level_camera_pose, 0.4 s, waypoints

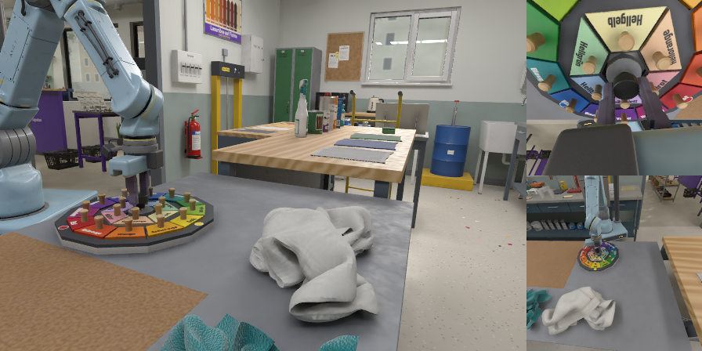R -250 209 689, 1 100 0, -23 0 -97, 29. Base. Camera 268, 1 23 97, 100 -3 0
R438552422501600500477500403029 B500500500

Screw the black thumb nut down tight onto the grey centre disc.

R439552422501600500448500415024
